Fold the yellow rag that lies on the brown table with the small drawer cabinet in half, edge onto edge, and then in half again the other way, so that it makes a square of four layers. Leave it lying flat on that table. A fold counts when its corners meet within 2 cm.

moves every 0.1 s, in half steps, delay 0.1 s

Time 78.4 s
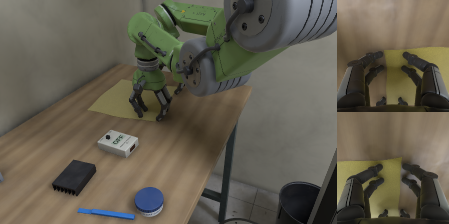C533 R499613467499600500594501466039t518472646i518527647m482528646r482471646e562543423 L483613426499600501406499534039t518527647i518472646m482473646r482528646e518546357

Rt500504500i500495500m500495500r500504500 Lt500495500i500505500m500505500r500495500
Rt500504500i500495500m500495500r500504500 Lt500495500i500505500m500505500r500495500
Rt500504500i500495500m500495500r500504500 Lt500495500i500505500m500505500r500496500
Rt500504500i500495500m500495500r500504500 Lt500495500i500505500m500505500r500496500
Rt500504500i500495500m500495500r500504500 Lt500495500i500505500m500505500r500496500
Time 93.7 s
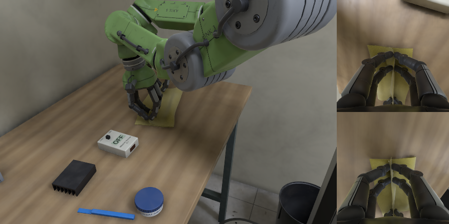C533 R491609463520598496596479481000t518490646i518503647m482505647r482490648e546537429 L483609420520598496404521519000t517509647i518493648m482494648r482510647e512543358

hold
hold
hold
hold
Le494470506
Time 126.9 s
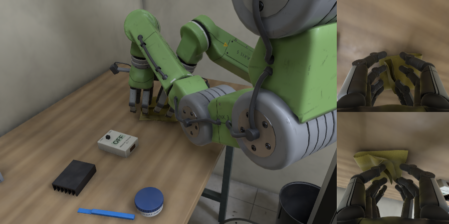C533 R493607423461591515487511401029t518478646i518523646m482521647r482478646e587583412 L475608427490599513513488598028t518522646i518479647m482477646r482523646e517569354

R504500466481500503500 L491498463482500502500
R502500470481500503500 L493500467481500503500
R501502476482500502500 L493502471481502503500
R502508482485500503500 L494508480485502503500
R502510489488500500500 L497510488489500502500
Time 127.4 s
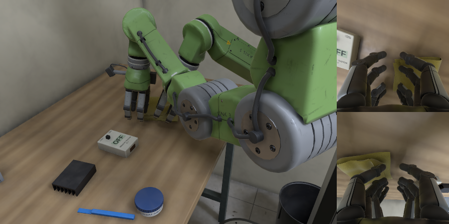C533 R493608416459591501486495401028t518478646i518522646m482522647r482478646e589584412 L473609418487599497514505599028t518522647i518478647m482477646r482522646e517566355

R502486496494500502500 L500488493
R501462497 L501462497
R501466497 L502464499498500501500
R501486497
hold
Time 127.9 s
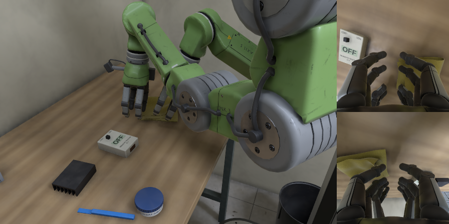C533 R493603415458591498487491401028t518478646i518522646m482522647r482478646e587583412 L473604417487599493514509599028t518522647i518478647m482477646r482522646e516562356

hold
R502500499
hold
hold
R502500499
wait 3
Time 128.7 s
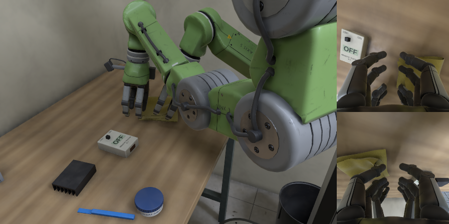C533 R493604415458591498487491401028t518478646i518522646m482522647r482478646e587583412 L473605417487599493513509599028t518522647i518478647m482477646r482522646e516562356

R503488505503500498500t500494500i500506500m500506500r500494500 L503486505503500498500t500506500i500494500m500495500r500506500
R505476511507500496500t500488500i500512500m500512500r500488500 L508476512508500495500t500511500i500488500m500489500r500512500
R507476519508500495500t500484500i500516500m500516500r500484500 L513476520510500493500t500515500i500484500m500484500r500516500
R508484528510500493500t500487500i500514500m500514500r500487500 L519484526509500492500t500513500i500486500m500486500r500514500
R510490534510500493500 L521490532509500492500
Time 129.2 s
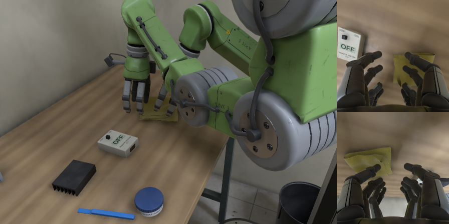C533 R495600419462592502487497401059t518462646i518537647m482537647r482463647e585581412 L475601422491600499514503599059t518538647i518463647m482463647r482537646e516561358

R511494536510500493500i500504500r500496500 L522496534510500493500
R512498533510502493500 L522498534510500493500
R512500533510502493500 L521500532510500493500
R511500531511500495500 L518500529510500493500
R510502530511500495500 L517502527508500495500
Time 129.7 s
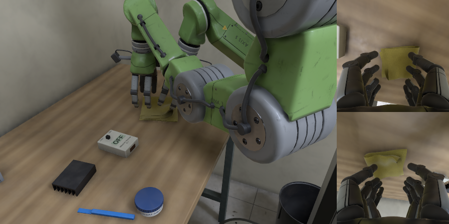C533 R498599429467594511486506401066t518459646i518541647m482541647r482459647e584579411 L480601431497600507514494599066t518541647i518459647m482459646r482541646e515562361

R508502523507500496500 L514500522508500495500
R506502517505500497500 L513500516507500496500
R504500509 L507500507
hold
hold
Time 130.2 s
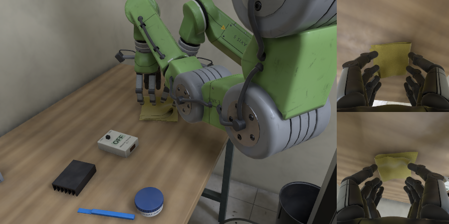C533 R499600433469594514487510401066t518459646i518541647m482541647r482459647e584579411 L483601435500599511513489599066t518541647i518459647m482459646r482541646e515563362

hold
R501498497
hold
R498496497
hold
R501498497
hold
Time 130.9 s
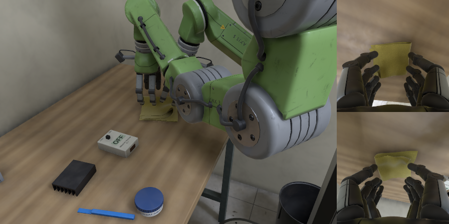C533 R499600433469594514487511401066t518459646i518541647m482541647r482459647e584578411 L483601435500599511513489599066t518541647i518459647m482459646r482541646e515563362

L502498499
R501502502 L501500502
R497512514497500499500 L499512513498500501500
R495522525496500500500 L496524524496500500500
R495530522 L494530523
R495530510 L493530512498500501500
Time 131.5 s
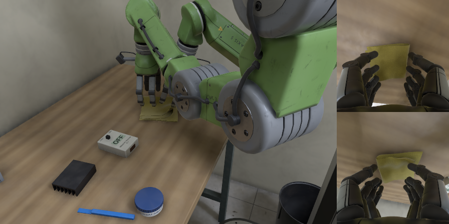C533 R498604437469594512487508401066t518459646i518541647m482541647r482459647e583580411 L482605439500600508513492599066t518541647i518459647m482459646r482541646e514563366

R499524498494500502500 L498524497494500502500
R501514490487500501500 L501514490489500502500
R503510486483500504500 L503508486485500503500
R503510486481500503500 L505508485482500505500
R504508488482500502500 L505506485482500505500
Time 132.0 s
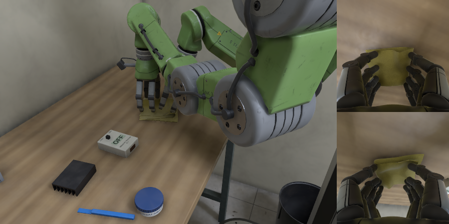C533 R497608434467594501487497401066t518459646i518541647m482541647r482459647e584582410 L482610437498600497513503599066t518541647i518459647m482459646r482541646e514562369

R504506488485500503500t501500500 L503506486485500503500
R504506488 L501506487
R503506491502500499500 L502506492502500499500
R501506490513500499500 L502506492512500497500
R501506490518500498500 L501508490518500498500
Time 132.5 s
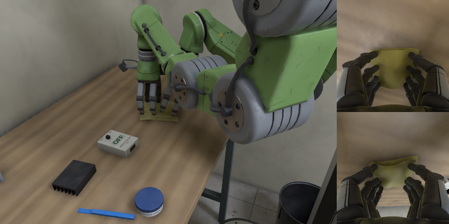C533 R498610432467594499487494401066t519459646i518541647m482541647r482459647e585582410 L482611435498600495513506599066t518541647i518459647m482459646r482541646e514562368

R500504493513500499500 L502506492513500499500
Lr500499501
Lt501499500
L500504500500500500500
Lr500499500
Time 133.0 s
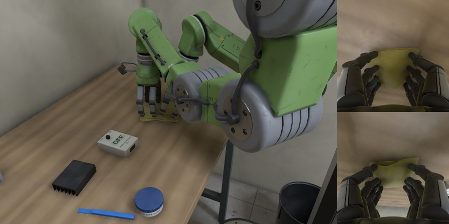C533 R498611432468595504487500401065t519459646i518540646m482541647r482459647e586582410 L482612434498600500514500599066t519541647i518459647m482459646r482541647e515565365

L501502497
R502500499500500500500i500502501 L501502497498500501500t499500500
R502498503488500500500 L500500500487500501500i500500499
R503494505476500504500 L502494503476500504500m500500501
R502490506470500505500 L502492503470500505500
R502486506474500505500t499500500i500499500 L502490503472500504500
